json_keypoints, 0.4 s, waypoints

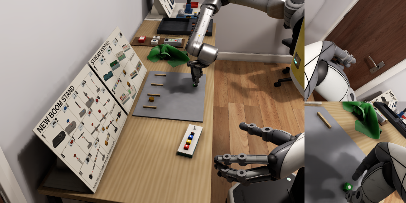R 467 -353 38, 0 0 -100, 25 -97 0, 12, tips 15 31 134, 16 71 135, 7 47 80, -11 43 71. L 439 466 388, 84 -51 -20, -50 -86 10, 104, tips 9 10 133, 25 -112 135, 6 -113 135, -11 -113 131. Base. Camera 558 898 794, 9 -81 -58, -100 -8 -3
{"right": {"points": [466.8, -353.1, 157.7, 462.8, -337.3, 37.8, 470.9, -368.5, 37.7], "thumb": [15.3, 30.8, 133.8], "index": [16.3, 70.9, 135.2], "middle": [7.2, 47.3, 80.1], "ring": [-10.8, 43.2, 71.3]}, "left": {"points": [338.2, 526.9, 411.5, 408.0, 412.7, 394.0, 469.6, 519.2, 381.4], "thumb": [8.8, 9.9, 133.1], "index": [24.9, -112.5, 134.8], "middle": [6.5, -112.5, 135.3], "ring": [-11.4, -113.2, 131.3]}, "base": [0.0, 0.0, 0.000]}

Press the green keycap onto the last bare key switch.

{"right": {"points": [466.0, -354.4, 144.0, 463.0, -339.3, 24.0, 470.9, -369.2, 24.0], "thumb": [15.3, 30.7, 133.8], "index": [16.3, 70.2, 135.0], "middle": [7.1, 47.4, 80.3], "ring": [-10.8, 43.0, 70.6]}, "left": {"points": [338.4, 527.4, 411.1, 408.2, 413.2, 393.7, 469.8, 519.8, 381.1]}, "base": [0.0, 0.5, 0.000]}
